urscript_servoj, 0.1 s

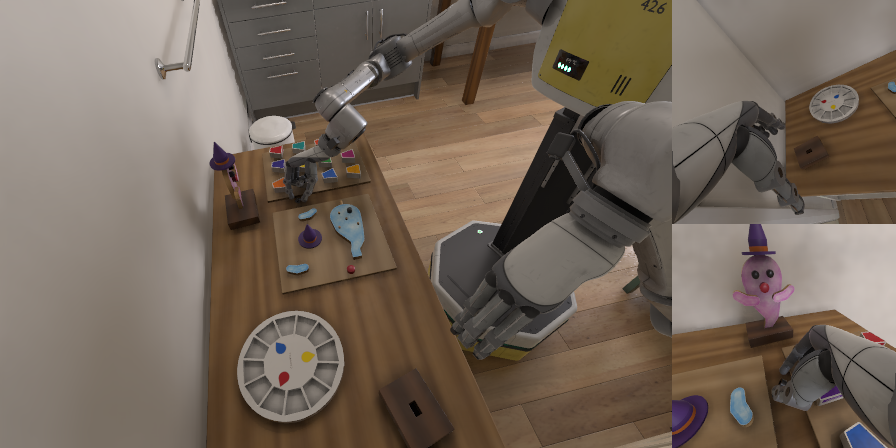R joints 21 49 -24 101 -163 63 -79, 673 -325 27, 45 35 -82, 62 -79 0, 10, tips 15 32 134, 17 69 135, 7 47 80, -11 43 71. L joints 42 31 -14 122 30 -116 40, 631 238 277, 0 0 -100, -100 0 0, 104, tips 9 10 133, 25 -112 135, 6 -113 135, -11 -113 131. Torso joints 743. Camera 886 307 689, -29 -57 -77, -85 52 -7
servoj([0.3638, 0.8547, -0.4184, 1.7554, -2.8504, 1.1024, -1.3833]) # right
rq_move(230) # right
set_thumb([0.015, 0.032, 0.134]) # right
set_index([0.017, 0.069, 0.135]) # right
set_middle([0.007, 0.047, 0.080]) # right
set_ring([-0.011, 0.043, 0.071]) # right
servoj([0.7343, 0.5330, -0.2512, 2.1342, 0.5273, -2.0167, 0.6954]) # left
rq_move(0) # left
set_thumb([0.009, 0.010, 0.133]) # left
set_index([0.025, -0.112, 0.135]) # left
set_middle([0.006, -0.113, 0.135]) # left
set_ring([-0.011, -0.113, 0.131]) # left
set_torso([0.743])

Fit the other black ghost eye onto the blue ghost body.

servoj([0.3626, 0.8495, -0.4229, 1.7421, -2.8570, 1.0898, -1.3824]) # right
set_thumb([0.016, 0.032, 0.134]) # right
set_index([0.017, 0.070, 0.135]) # right
servoj([0.7346, 0.5329, -0.2516, 2.1333, 0.5271, -2.0163, 0.6953]) # left
